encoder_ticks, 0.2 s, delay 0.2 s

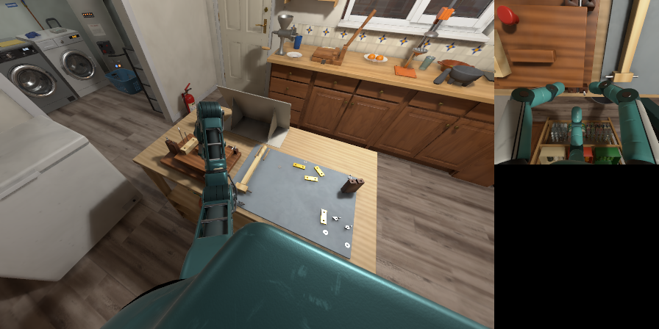R joints 56 50 84 17 -98 162, 418 -440 172, -1 2 -100, -87 49 2, 46, tips 0 -31 152, 27 16 153, -27 16 152. Torso joints 666. Base. Head -64 51. Camera 63 -68 695, 28 -56 -78, -90 -44 0
2683,2615,3008,2241,933,3890,46,0,-31,152,27,16,153,-27,16,152,666,0,0,2048,1321,2629

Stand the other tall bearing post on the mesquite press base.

2681,2616,3005,2239,935,3890,46,0,-30,153,26,15,152,-28,16,152,666,-116,0,2053,1322,2629
